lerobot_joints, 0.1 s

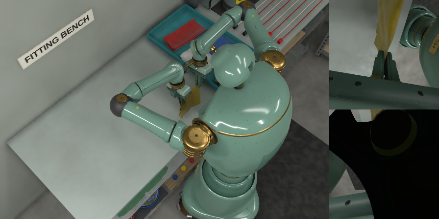R joints 103 39 -97 129 127 -88 26, 354 -88 944, -24 19 -95, 97 -1 -25, 4. L joints 104 21 -99 119 129 -93 33, 352 32 928, -25 -4 -97, -97 1 24, 4. Torso joints 288. Base. Camera -161 704 2330, 34 -36 -87, -72 -69 1
{"right_j1.pos": 103.1, "right_j2.pos": 38.7, "right_j3.pos": -97.1, "right_j4.pos": 129.3, "right_j5.pos": 127.2, "right_j6.pos": -87.5, "right_j7.pos": 25.6, "right_grip.pos": 4, "left_j1.pos": 103.5, "left_j2.pos": 20.6, "left_j3.pos": -99.4, "left_j4.pos": 119.4, "left_j5.pos": 129.3, "left_j6.pos": -92.6, "left_j7.pos": 33.4, "left_grip.pos": 3, "t1.pos": 287.9, "forward.pos": 0.0, "left.pos": 0.0, "turn_left.pos": 0.0}

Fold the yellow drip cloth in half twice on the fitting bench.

{"right_j1.pos": 100.9, "right_j2.pos": 38.8, "right_j3.pos": -97.5, "right_j4.pos": 126.7, "right_j5.pos": 129.7, "right_j6.pos": -87.7, "right_j7.pos": 22.5, "right_grip.pos": 6, "left_j1.pos": 101.1, "left_j2.pos": 20.6, "left_j3.pos": -99.8, "left_j4.pos": 116.3, "left_j5.pos": 131.6, "left_j6.pos": -93.0, "left_j7.pos": 30.0, "left_grip.pos": 6, "t1.pos": 287.9, "forward.pos": 0.0, "left.pos": 0.2, "turn_left.pos": 0.0}
